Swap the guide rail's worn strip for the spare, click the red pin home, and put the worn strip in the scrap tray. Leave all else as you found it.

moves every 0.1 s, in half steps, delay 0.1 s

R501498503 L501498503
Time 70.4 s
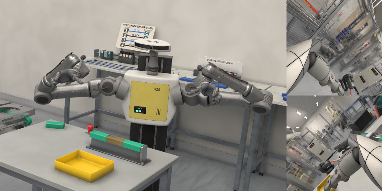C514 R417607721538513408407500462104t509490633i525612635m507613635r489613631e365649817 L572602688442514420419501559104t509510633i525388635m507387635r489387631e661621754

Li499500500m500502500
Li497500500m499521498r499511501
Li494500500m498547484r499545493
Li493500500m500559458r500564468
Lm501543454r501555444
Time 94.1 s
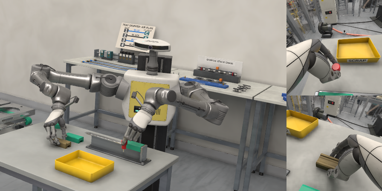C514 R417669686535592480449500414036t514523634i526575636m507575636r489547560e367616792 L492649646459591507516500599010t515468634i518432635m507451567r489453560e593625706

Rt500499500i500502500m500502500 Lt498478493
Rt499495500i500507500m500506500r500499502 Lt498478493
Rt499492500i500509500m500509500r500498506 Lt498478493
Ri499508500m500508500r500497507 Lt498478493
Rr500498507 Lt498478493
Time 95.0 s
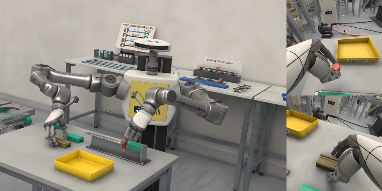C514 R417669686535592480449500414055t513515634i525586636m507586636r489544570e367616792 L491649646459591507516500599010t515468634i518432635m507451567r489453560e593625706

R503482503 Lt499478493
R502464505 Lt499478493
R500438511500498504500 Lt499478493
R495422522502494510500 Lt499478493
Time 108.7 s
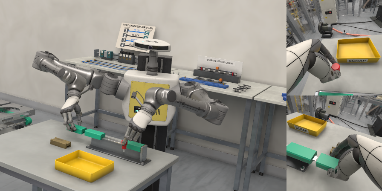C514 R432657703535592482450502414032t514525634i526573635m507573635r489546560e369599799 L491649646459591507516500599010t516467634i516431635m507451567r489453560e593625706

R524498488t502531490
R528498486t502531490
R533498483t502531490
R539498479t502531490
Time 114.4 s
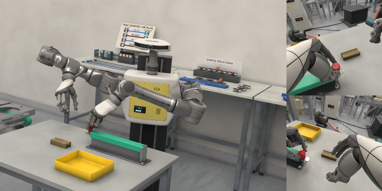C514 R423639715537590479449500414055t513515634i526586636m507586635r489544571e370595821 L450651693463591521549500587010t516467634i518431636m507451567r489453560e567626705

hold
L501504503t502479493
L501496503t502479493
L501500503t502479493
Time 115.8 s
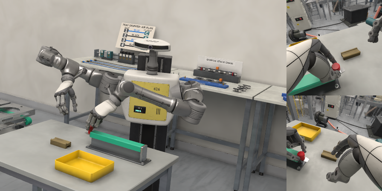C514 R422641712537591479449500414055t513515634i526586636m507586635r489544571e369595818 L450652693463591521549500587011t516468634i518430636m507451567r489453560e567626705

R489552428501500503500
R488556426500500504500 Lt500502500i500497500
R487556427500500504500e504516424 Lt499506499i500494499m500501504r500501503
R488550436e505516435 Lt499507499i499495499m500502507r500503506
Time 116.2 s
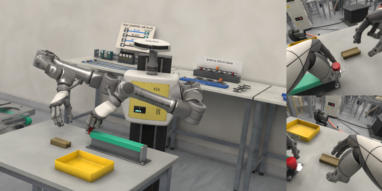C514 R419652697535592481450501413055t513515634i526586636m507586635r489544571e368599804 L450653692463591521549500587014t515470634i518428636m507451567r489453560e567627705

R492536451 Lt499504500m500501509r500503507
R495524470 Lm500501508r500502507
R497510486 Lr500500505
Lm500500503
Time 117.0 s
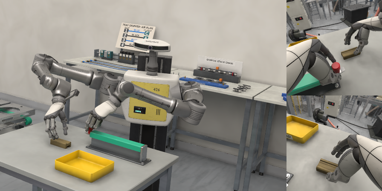C514 R417661686534592480450500414055t513515634i526586636m507586635r489544571e369602793 L450652693463591521549500587021t514475634i517423635m507453579r489457571e567627705

R504528502i500495500m500495500 L504470502t499509500i500491500m500500501
R504536502t501504500i500495500m500495500 L510448502498500499500t498509500i500491500
R504534502t501504500i500494500m500495500 L522432505
R504520502i500494500m500495500 L548436509
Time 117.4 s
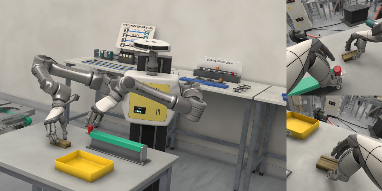C514 R417668686534592481451500413044t514520634i526580636m507580635r489544571e369603792 L451645693464591520549500587035t513485634i516413635m507453580r489457571e567623705

Rt501504500i500494500m500495500 L575448512
Rt501504500i500494500m500495500 L590456514
Ri500494500m500495500 L592460514e573496502
Rt500501500i500498500m500499500 L585464514
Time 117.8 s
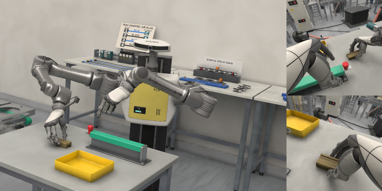C514 R417669686534592481451500413036t514523634i526574636m507575636r489544571e369604791 L467634695463591520549501587038t512487634i516412635m507453580r489457571e579617705

Rt501512498i499494498m500495498r500500499 L575468512
Rt502524494i498489497m499490496r500500497 L557474509
Rt503533490i498485495m499486494 L539482505
Rt503531490i498485495r500500497 L520490504
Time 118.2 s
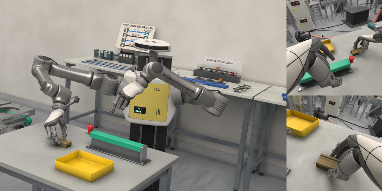C514 R417669686534592481450500413033t514524634i526573636m507573635r489544569e369604791 L480628697463591520549501587038t512487634i516412635m507453580r489457571e592616706

Rt503532490i498483495m500485494r500500497
Rt503532490r500500497 L503500503
Rt503531490r500500497
R503494503t503532490r500501497
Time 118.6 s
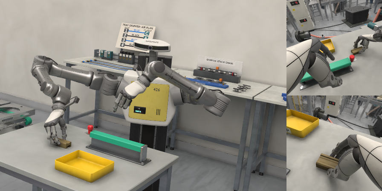C514 R417669686534592481450500413032t514525634i526573635m507573635r489544566e369604791 L482627697464591520549500587038t512487634i516412635m507453580r489457571e594615706

R501482503t503532490r500501497
R502466501t503532490r500501497
R504442500t503532490
R509426493t503532490r500501498
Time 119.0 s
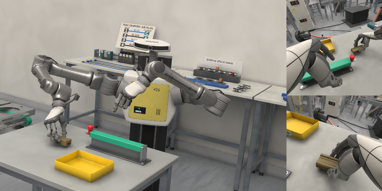C514 R417665686534592481450500413032t514525634i526573635m507573635r489545562e369603792 L482627697464591520549500587038t512487634i516412635m507453580r489457571e594615706

R524436464t503532490
R540462434500498500500t503532490r500502499
R552484418t503532490e529504404
R553494414t503532490e537504401
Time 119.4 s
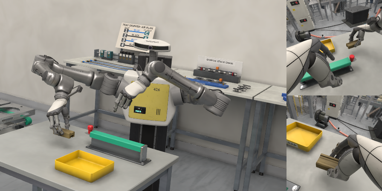C514 R423654676534592481451500413032t514525634i526573635m507573635r489547560e371602785 L482627697464591520549500587038t512487634i516412635m507453580r489457571e594615706

R553496414497498501500t503532490m499485495
R553498416t503532490
R553498416t503532490
R555498415t503532490
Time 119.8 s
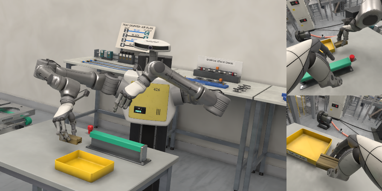C514 R434654657534592482452500412032t514525634i526573635m507573635r489547560e380603765 L482627697464591520549500587038t512487634i516412635m507453580r489457571e594615706

R555498415497498501500t503532490
R553498416t503532490
R548498420t503532490
R545498428t503532490
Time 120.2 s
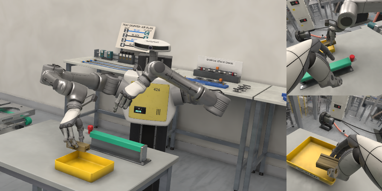C514 R445654639534592482454500411032t514525634i526573635m507573635r489547560e392606748 L482627697464591520549500587038t512487634i516412635m507453580r489457571e594615706

R536496446497500501500t503532490
R524496464t503532490
R511496483t503532490
Rt503532490
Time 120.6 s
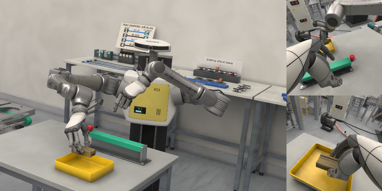C514 R451654628534592482454500411032t514525634i526573635m507573635r489547560e403608738 L482627697464591520549500587038t512487634i516412635m507453580r489457571e593615706

Rt503532490
Rt503532490
R501502503t503532490
R501512503t503532490
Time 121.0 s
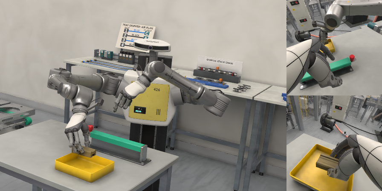C514 R451654628534592482454499411032t514525634i526573635m507573635r489547560e403608737 L482627697464591520549500587038t512487634i516412635m507453580r489457571e594615706

R501526503t503532490
R502540501t503532489
R502550501t503532489
R503546503t503532490
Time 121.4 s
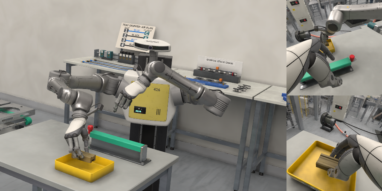C514 R451661628534592482454499411032t514525634i526573636m507573635r489547560e403611737 L482627697464591520549500587038t512487634i516412635m507453580r489457571e594615706

R503536503t502524494i498487497m499488496
R501522503t501508499i499496499m500496499
R501512503t500499500i500501500m500501500
hold
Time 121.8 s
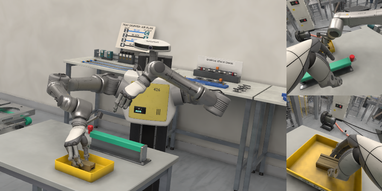C514 R451668628534592482454499411034t514523634i526573636m507574636r489547560e403615736 L482627697464591520549500587038t512487634i516412635m507453580r489457571e594615706

Ri500501500m500501500
Rt500500499i500501500m500501500
Rt500498500i500503500m500503500
Rt499494499i500508499m500507499r500498503
Rt499493500i500508499m500508499r500497507
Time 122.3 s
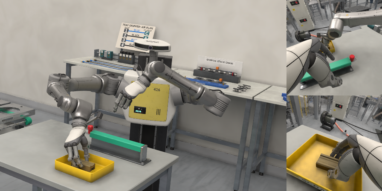C514 R451668628534592482454499411039t514522634i526576636m507577636r489547560e403615736 L482627697464591520549500587038t512487634i516412635m507453580r489457571e594615706

Rt499496500r500497507
Rt500500501i499502500r500498507
R501490503m499500500
R501478503r500500503
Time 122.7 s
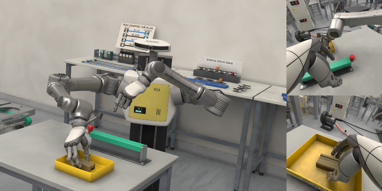C514 R451668628534592482454499411051t513517634i526583635m508584635r489543569e403615736 L482627697464591520549500587038t512487634i516412635m507453580r489457571e594615706

R503458503
R502436505r500500501
R503420514t500497499i500504500m500504500
R503414529t499493499i500507500m500507500
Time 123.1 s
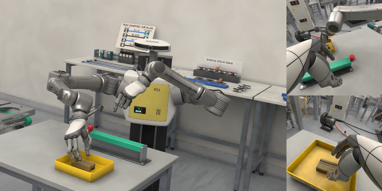C514 R451658628534592481453499411050t513518634i525583635m507584635r489543571e403611737 L482627697464591520549500587038t512487634i516412635m507453580r489457571e594615706

R504418543i500507500m500507500
R505428550e482460527
R505444545e486466522
R503460534
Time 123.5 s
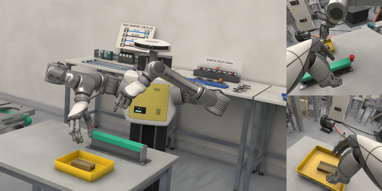C514 R452642637534592481453499412063t512511633i525591635m507591635r489543571e399602742 L482627697464591520549500587038t512487634i516412635m507453580r489457571e594615706

R502476520
hold
hold
hold
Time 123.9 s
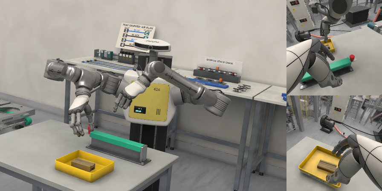C514 R452638640534592481453499411064t512511633i525591635m507591635r489543571e397599745 L482627697464591520549500587038t512487634i516412635m507453580r489457571e594615706

hold
hold
hold
hold
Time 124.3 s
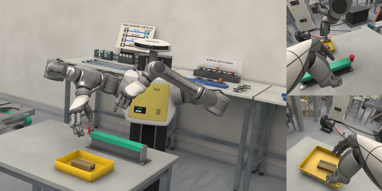C514 R452638640534592481454499411064t512511633i525591635m507591635r489543571e397599745 L482627697464591520549500587038t512487634i516412635m507453580r489457571e594615706

hold
hold
hold
